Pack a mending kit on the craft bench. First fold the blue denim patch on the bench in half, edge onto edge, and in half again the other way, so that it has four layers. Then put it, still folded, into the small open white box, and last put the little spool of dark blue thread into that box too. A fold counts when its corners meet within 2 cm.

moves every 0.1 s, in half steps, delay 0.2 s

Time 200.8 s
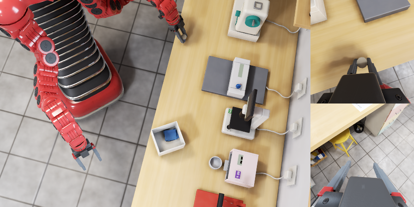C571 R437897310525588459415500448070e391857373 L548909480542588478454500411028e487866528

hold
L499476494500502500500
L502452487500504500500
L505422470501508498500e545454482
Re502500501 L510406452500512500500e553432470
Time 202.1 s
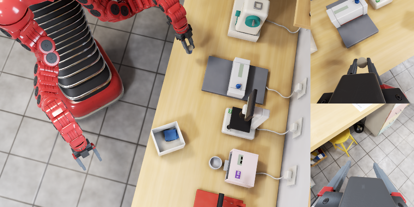C571 R437898310525588459415500448070e391857374 L554888450536588470437499422028e506853505

L498476367501520496500
L485484369502520497500
L476486368501520496500e484486375
L473484368499518497500
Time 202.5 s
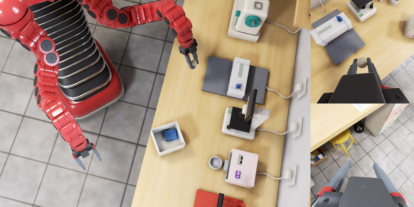C571 R437898310525588459415500448070e391857374 L556883426532588465428499431028e511850483

L473486368499518497500
L473486368499518497500
L473488368499520497500e458478366
L473486368499518497500e450468365
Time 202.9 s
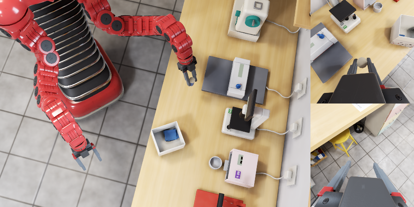C571 R437898310525588459415500448070e391857374 L552881403528588462420499440028e508848461

L470488371499518494500e434458367
L467488371499518494500e440456373
L451496377499518494500e443468389
L442500384501518496500
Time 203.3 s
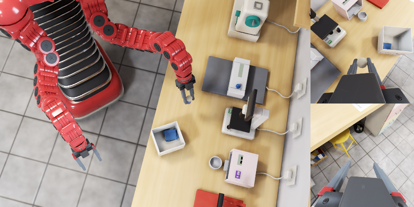C571 R437898310525588459415500448070e391857374 L548880379522588458413498450028e501842437

L430502390501518496500
L432506399499516497500
L442502417498514496500
L457502438497510498500
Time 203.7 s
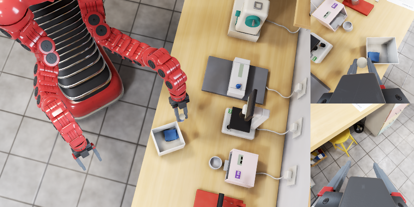C571 R437898310525588459415500448070e391857374 L539880360518588457409499460028e492837420

L476502468
hold
L498496499
hold
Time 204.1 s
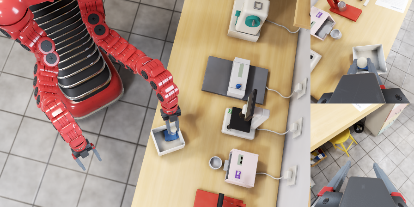C571 R437898310525588459415500448070e391857374 L529881346516588455405500467028e487835412

hold
L499516502
L498538499
L497564498
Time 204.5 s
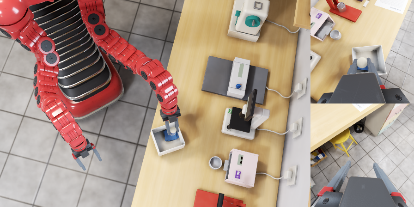C571 R437898310525588459415500448070e391857374 L529881345516588454405500467028e487836412

L496576499
L496574499500500500500
L499562502
L499552502
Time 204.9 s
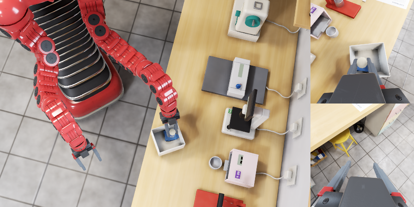C571 R437898310525588459415500448070e391857374 L528891344515588455405500468028e486842412

L499544504
L502534504
L505524503
L503512502
